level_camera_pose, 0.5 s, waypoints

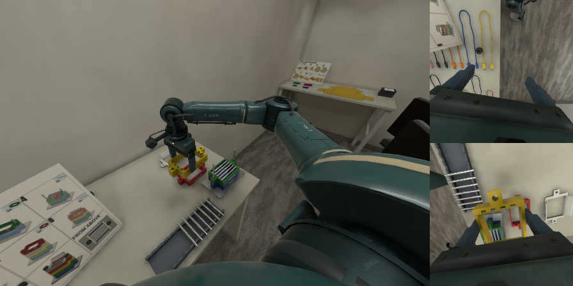R -120 383 383, 0 100 1, -79 -1 62, 91. L -431 354 -274, 0 100 0, 58 0 -81, 110. Base. Head -36 37. Camera 581, 0 61 80, 100 0 0
R470596346500600501421499562091 L392589182500600500558500419110 B500500500 E500500

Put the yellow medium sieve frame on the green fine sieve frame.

R503589357500600500425500566075 L392589181
